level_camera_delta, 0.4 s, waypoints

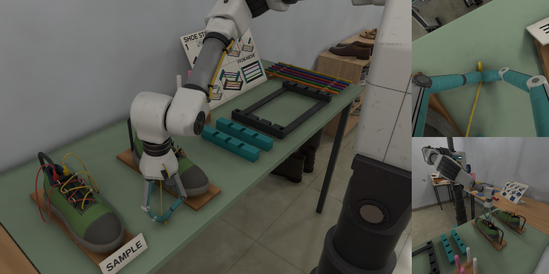R -102 605 574, 0 100 0, -99 0 11, 65, tips 0 -4 199, 5 3 199, -93 53 196. Camera 1419, 0 54 84, 100 -1 0

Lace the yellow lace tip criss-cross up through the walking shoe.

R500451501500500500499t500506498i494490496m501500500
